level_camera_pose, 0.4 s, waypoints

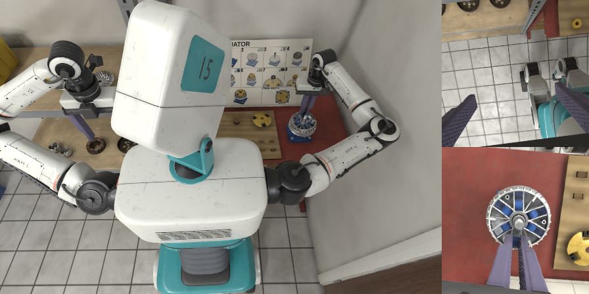R 333 799 702, 0 100 0, -100 0 6, 11. L -326 581 433, 0 100 0, 100 0 4, 128. Base. Camera 912, -2 83 55, 100 2 0
R583700426500600500400500506011 L419645358500600500600500504128 B500500500

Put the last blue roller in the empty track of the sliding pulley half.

R583700425500600500400500506026
